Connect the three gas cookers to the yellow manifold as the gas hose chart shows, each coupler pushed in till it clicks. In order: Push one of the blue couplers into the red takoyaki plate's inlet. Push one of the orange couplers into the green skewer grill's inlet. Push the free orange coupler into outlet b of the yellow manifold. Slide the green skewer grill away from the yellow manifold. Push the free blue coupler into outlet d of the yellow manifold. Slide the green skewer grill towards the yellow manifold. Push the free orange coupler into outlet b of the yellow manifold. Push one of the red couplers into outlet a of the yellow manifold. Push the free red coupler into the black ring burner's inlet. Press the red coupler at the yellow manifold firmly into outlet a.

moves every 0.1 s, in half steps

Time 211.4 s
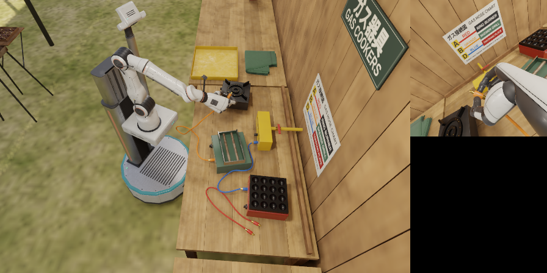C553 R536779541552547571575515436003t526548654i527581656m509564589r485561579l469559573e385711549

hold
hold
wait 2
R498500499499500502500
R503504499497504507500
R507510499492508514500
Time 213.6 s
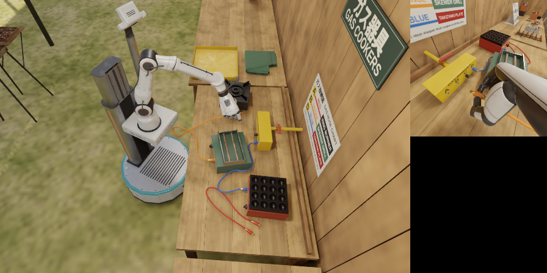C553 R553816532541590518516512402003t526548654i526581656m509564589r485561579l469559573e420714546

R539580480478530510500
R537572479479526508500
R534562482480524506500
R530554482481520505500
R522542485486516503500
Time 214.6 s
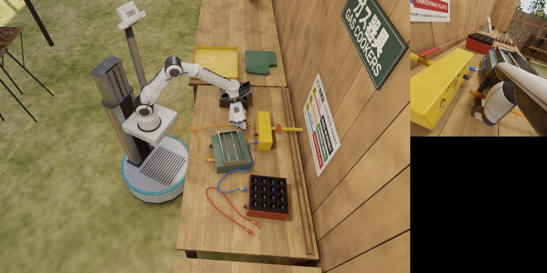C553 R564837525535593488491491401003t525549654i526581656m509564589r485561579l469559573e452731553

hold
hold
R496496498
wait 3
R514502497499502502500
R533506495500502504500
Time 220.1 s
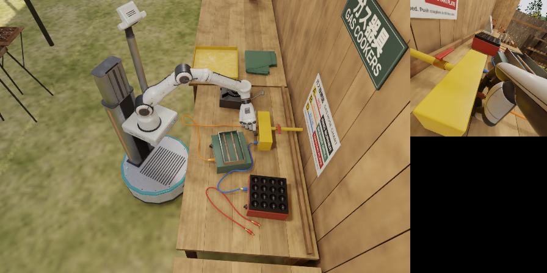C553 R579839524530595488489491401004t523548654i526582656m509564589r485561579l469559573e465744553

Rt501499500i499501500
Rt501499500i500502500
Rt501498500i500502500
Rt500494501i499507500m500499502r500499502l500499502
Rt501493500i499508499m500499508l501498505
Rt500497500i499505500m500497511r500497508l500498504
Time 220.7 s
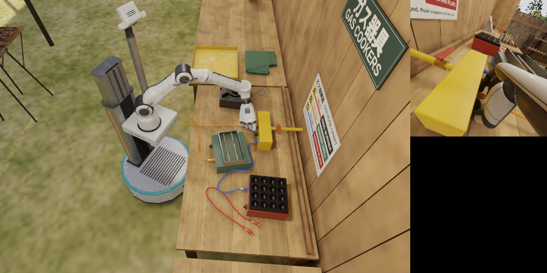C553 R580839524530595488489491401014t524541654i525589655m509563595r486560582l469557576e465744554

Ri499504501m500498510r500498506l501498508
Rt500502500m500500507l501499506
R496494498i499504501m500500503r500500503l501499506
R494474498m500501503r500500503
R490448498r500500503
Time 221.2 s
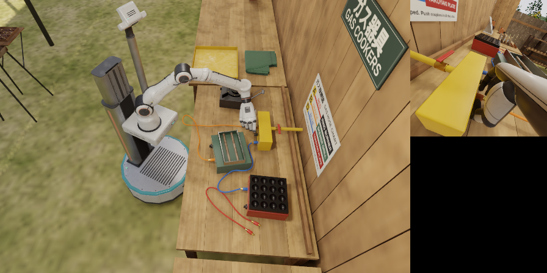C553 R580837524530595488489491401013t524542654i524592657m509561604r486558590l469555584e464743554

R483426499i500499500r500500503
R477416499499500497500r500500503
R466408498500500496500
R454408495501500494500i500499500r500499502
R447414481501500494500
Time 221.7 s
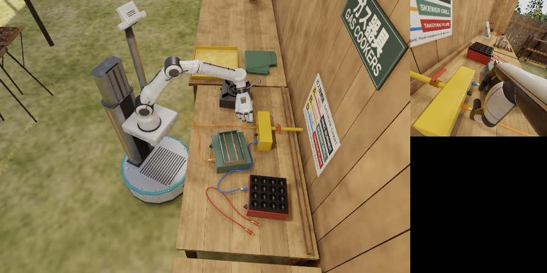C553 R572814523534593488489491401013t524542654i524592657m509562605r486557593l469555584e451730552

R443422466501504494500
R439434449502508496500
R436448437505510498500
R436458431506510501500
R437460429506510501500
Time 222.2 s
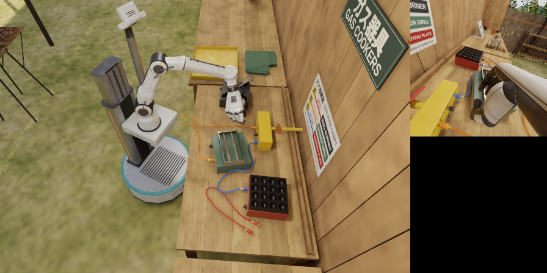C553 R555797508537592489482496402013t524542654i524592657m509562605r486557594l469555584e434719546

R443466436504510500500
R451474442502510501500
R460480452502508501500
R472482464502506501500
R483490479
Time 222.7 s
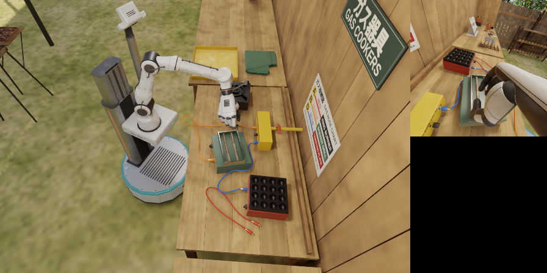C553 R544791495537592490476499403013t524542654i524592657m509562605r486557594l469555584e424715543

R494496493
hold
R498498499
B500499500
B504493500
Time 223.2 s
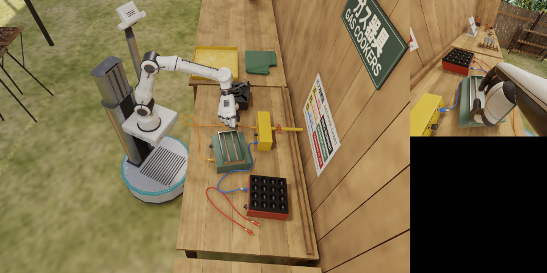C553 R544791494536593489476498403013t524542654i524592657m509562605r486557594l469555584e424715543

B512481500
B520468500
B526458501
B528455501
B528455500
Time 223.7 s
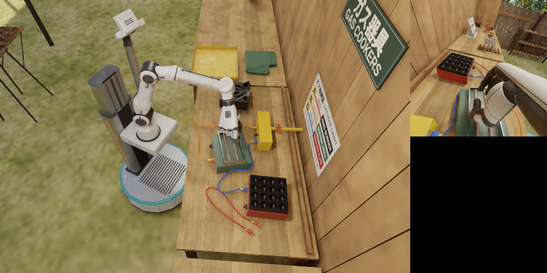C553 R546791471536592489476498403013t524542654i524592657m509562605r486557594l469555584e425715522

B525460500
B519469501
B511482500
hold
hold
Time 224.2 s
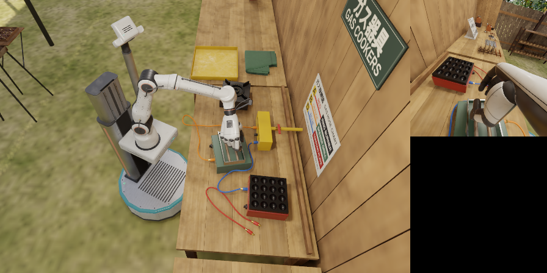C553 R546791457537593490476499403013t524542654i524592657m509562605r486557594l469555584e426715505

hold
hold
hold
hold
hold
R496500474500502500500
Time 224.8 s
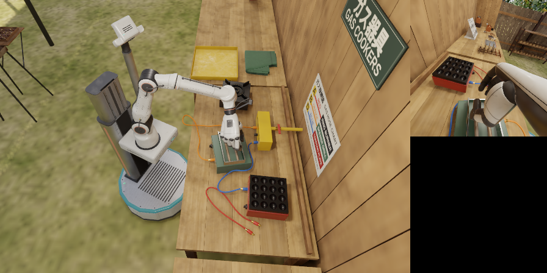C553 R546791458536593489476498403013t524542654i524592657m509562605r486557594l469555584e426715506

R494504445501506498500
R492506422499508497500
R493506412499508497500
R493508405499508497500i500499500
R492508398497510497500
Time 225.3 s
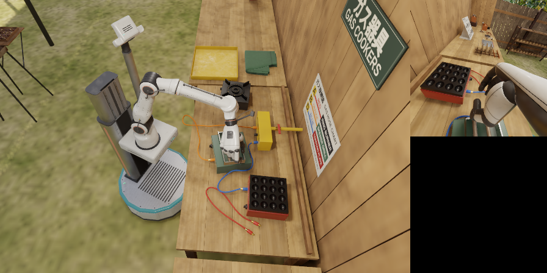C553 R546793437537592487469499405013t524542654i524591657m509562605r486557594l469555584e430717501

R491508400497510497500
R492508398497510497500
R492508398497510497500
R490508398497510497500
R491510396497510497500
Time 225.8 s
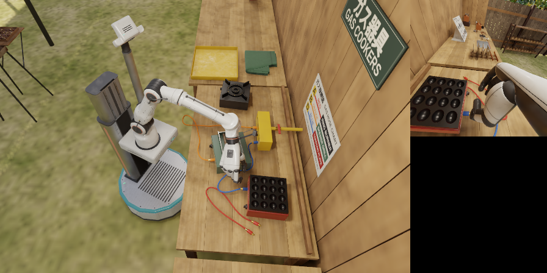C553 R544796408538591483461499408013t524543654i524591657m509562605r486557594l469555584e436721492

R493512401497510497500
R494514399498510495500t500502500i500497499r500501499l501500499
R492518403498510495500t500501501i500499500l501500500
R494530404500510496500t500501500i500498499
R498546410500508496500i500501500
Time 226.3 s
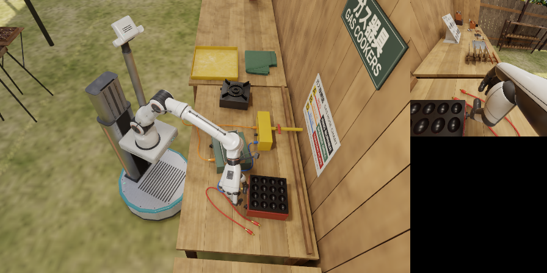C553 R543802381539590481453501412011t524544655i525590656m509562605r486557593l470555584e444729479

R500562419502506494500
R504572432504504495500
R506568446502502494500
R506560457502502494500i500499500
R504550465502502494500
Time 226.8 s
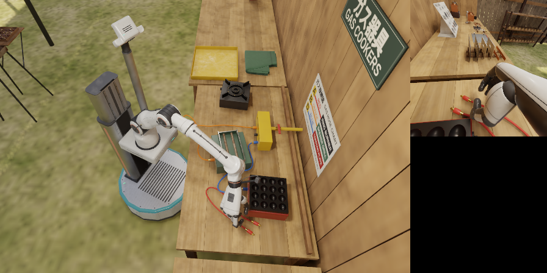C553 R544820363541590483450507414011t524544654i525590656m509562605r486557593l470555584e451741467

R506538476502502496500
R503518488
hold
hold
hold
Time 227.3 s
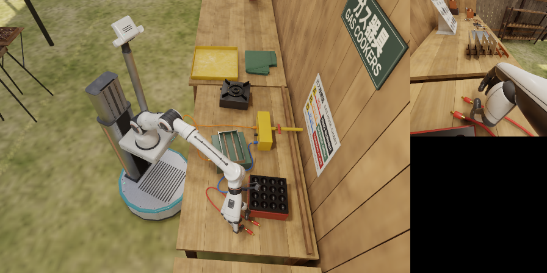C553 R545825360542589484449508414011t524544654i525590656m509562605r486557593l470555584e453745464

hold
hold
R499498502
R500498504
hold
R499498502
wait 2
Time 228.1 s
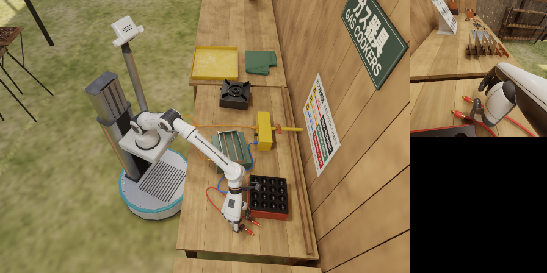C553 R546826360542589484449508414011t524544654i525590656m509562605r486557593l470555584e453745464

R510520491502502501500
R521542483504506502500
R529556478503508503500
R531552479501508503500
R522548485
